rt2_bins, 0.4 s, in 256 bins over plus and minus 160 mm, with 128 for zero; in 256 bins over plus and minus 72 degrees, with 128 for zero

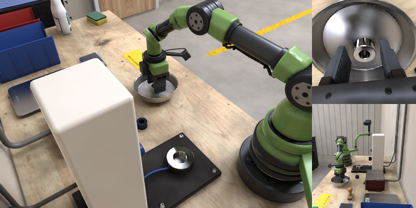R 349 -246 41, -1 0 -100, -57 82 0, 48. Camera 198 408 580, 17 -71 -69, -98 -20 -4

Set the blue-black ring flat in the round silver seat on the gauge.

0 129 129 140 127 128 128 113
